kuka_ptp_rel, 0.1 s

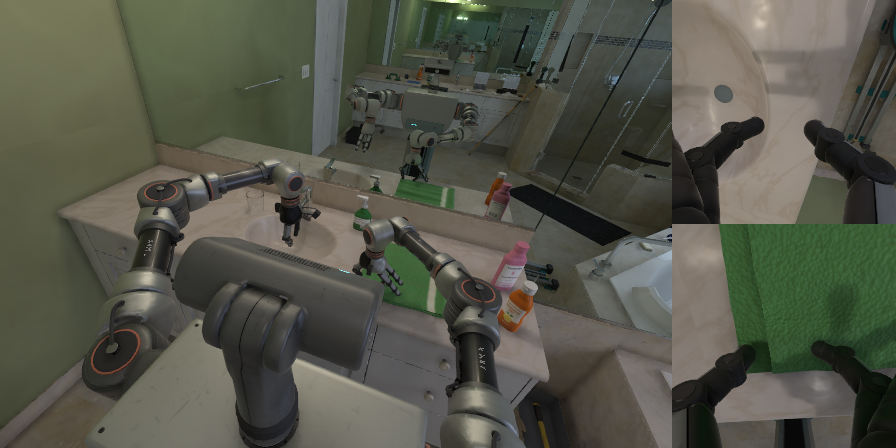R joints 87 5 -91 50 -98 81 -44, 685 -7 37, 14 0 -99, 0 -100 0, 48, tips 0 -34 145, 23 102 129, 0 32 147, -23 103 129. L joints 104 40 -103 71 -81 86 -145, 659 280 155, 9 0 -100, -99 -9 -9, 34, tips 0 27 145, 23 -101 131, 0 -25 146, -23 -103 129. Torso joints 703. Base. Camera -83 -101 795, 78 24 -57, 34 -94 7

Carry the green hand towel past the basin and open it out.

R: PTP_REL {A1 -0.17, A2 -0.06, A3 -0.08, A4 -0.04, A5 -0.09, A6 -0.19, A7 0.06}
R: GRIP(47.5)
L: GRIP(34.4)
